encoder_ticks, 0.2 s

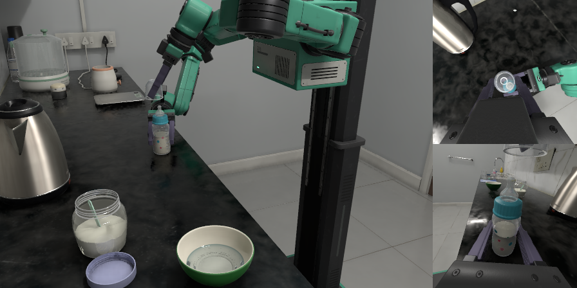R joints 66 65 -118 103 24 35 -153, 435 -66 45, 26 94 -23, 96 -27 0, 47. L joints 105 22 -99 123 69 -73 81, 443 -77 186, 46 -21 -87, -42 -91 0, 46. Torso joints 783. Camera 656 912 441, -34 -86 -38, -93 37 0
2800,2782,709,3221,2318,2449,312,47,3240,2299,921,3447,2838,1212,2972,46,783

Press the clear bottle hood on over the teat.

2800,2782,709,3222,2318,2449,313,42,3233,2290,916,3468,2823,1206,3002,43,783
